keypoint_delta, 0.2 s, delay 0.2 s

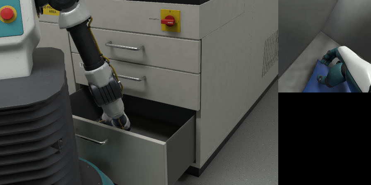R -260 883 1374, -10 99 -9, -86 -4 50, 34, tips 15 22 125, 24 70 126, 6 72 125, -10 41 66, -21 39 59. Camera 1030, -2 41 91, 100 6 0

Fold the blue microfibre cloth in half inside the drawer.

R506503496485499508513500492t500508500i499490500m500492500r500500500l499500499
